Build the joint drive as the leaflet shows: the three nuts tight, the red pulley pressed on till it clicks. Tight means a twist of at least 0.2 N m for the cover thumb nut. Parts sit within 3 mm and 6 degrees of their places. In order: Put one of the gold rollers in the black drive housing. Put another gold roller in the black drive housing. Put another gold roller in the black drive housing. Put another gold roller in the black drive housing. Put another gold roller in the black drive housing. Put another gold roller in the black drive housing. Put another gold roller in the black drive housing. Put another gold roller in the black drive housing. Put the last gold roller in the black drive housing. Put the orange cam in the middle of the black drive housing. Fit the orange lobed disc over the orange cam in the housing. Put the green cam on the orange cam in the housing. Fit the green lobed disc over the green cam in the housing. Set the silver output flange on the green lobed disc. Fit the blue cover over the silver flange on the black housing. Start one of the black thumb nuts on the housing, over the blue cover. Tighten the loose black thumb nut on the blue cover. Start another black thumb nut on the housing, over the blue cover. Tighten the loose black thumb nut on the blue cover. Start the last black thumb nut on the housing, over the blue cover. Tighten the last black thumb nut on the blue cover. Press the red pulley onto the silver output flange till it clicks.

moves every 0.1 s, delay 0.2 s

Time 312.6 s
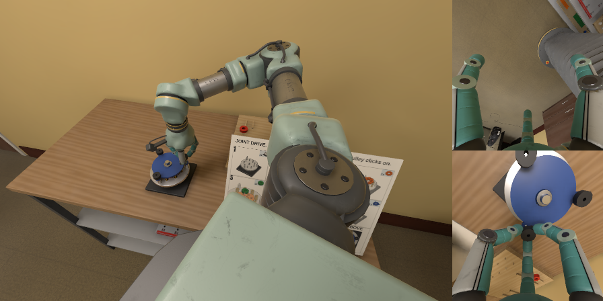C549 R466628355494600508485491598020t500483646i516509646m485509646e536555368 L397561208500600500552500585142t500582647i571459647m429459647e393532144 E442548

hold
hold
R501499500
R502499501
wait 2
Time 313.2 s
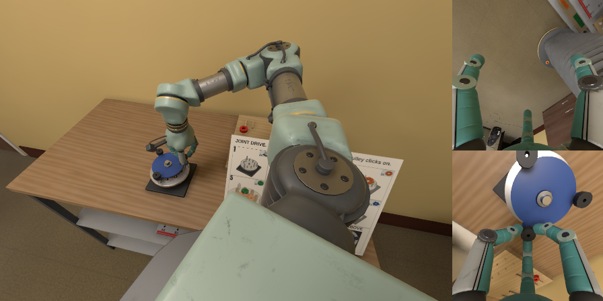C549 R466628355494600508485491598020t500483646i516509646m485509646e537555368 L397561208500600500552500585142t500582647i571459647m429459647e393532144 E442548

hold
R501500498
R501501498
R501502498
R500502499
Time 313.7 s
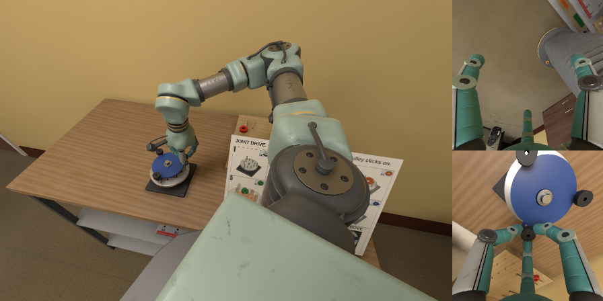C549 R467629355494600508485491598020t500483646i516509646m485509646e537555368 L397561208500600500552500585142t500582647i571459647m429459647e392532144 E442548

R500503499
R500503499
hold
R501500499i488494494m510495496
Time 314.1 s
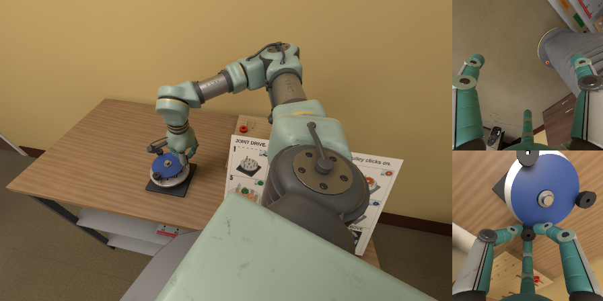C549 R466630355494600508485491598020t500483646i516509646m485509646e536556368 L397561208500600500552500585142t500582647i571459647m429459647e392532144 E442548

hold
hold
hold
R501501499
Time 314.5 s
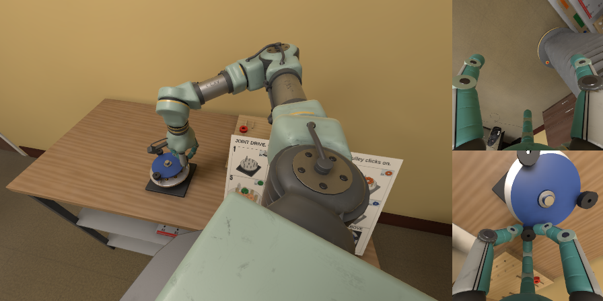C549 R467630355494600508485491598020t500483646i516510646m484509647e536556368 L397561208500600500552500585142t500582647i571459647m429459647e392532144 E442548

R501502499500504500500
R500502499500524500500
R499500499500546500500t501507497i489493494m511495494
R499499499500560500500
R499499500500564500500
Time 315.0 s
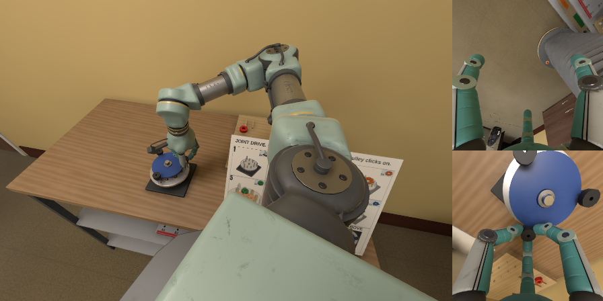C549 R467631355496600509502491600020t500483646i516510646m484509647e534557368 L397561208500600500552500585142t500582647i571459647m429459647e392532144 E442548

R499499500500565500500
R499499500500565500500
R499499501501566500500
R499499501501566500500
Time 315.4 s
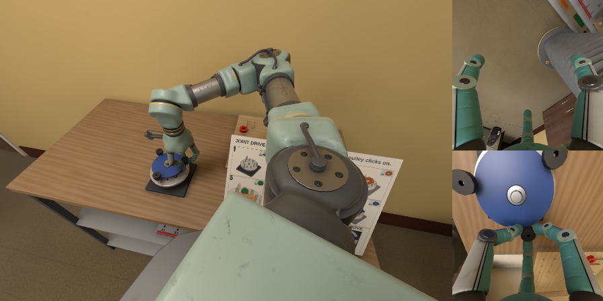C549 R466631355504600508574491567020t500483646i516509646m485509646e531560368 L397561208500600500552500585142t500582647i571459647m429459647e392532144 E442548

R500499501501565500500
R501499502500565501500
R501499502500565501500
R502499502500566500500
